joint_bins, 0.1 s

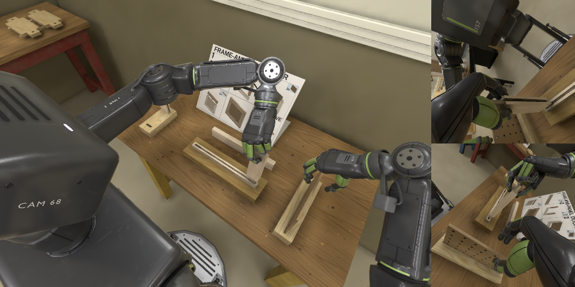R joints 56 50 -29 90 100 -103 -54, 456 -276 1007, 0 0 -100, 1 100 0, 36, tips 15 22 124, 24 72 125, 6 72 125, -10 40 66, -21 39 60. L joints 93 0 -82 58 132 -99 -123, 424 -102 1032, -1 -39 -92, 100 0 -1, 15, tips 16 -33 124, 24 -63 125, 7 -64 124, -10 -43 56, -22 -42 51. Torso joints 402. Base. Camera 91 -211 1535, 46 37 -81, 61 -79 -2

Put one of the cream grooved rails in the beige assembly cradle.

128 128 128 128 128 128 128 95 128 128 128 128 128 128 128 128 128 128 128 128 128 128 128 128 129 128 129 128 128 128 1 128 128 128 128 128 128 128 128 128 128 128 128 128 128 128 128 128 128 128
